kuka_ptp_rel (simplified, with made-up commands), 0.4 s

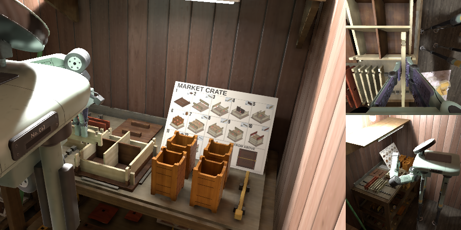R joints -71 107 47 135 46 104 22, 463 -16 174, 0 -1 -100, -99 15 0, 8. Torso joints 601. Base. Camera -379 -470 663, 90 15 -41, 19 -98 6

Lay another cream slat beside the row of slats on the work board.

PTP_REL {A1 -9.25, A2 0.52, A3 7.05, A4 -6.64, A5 6.62, A6 -0.28, A7 17.92}
GRIP(0.0)
SET_torso({t1 -1.2})
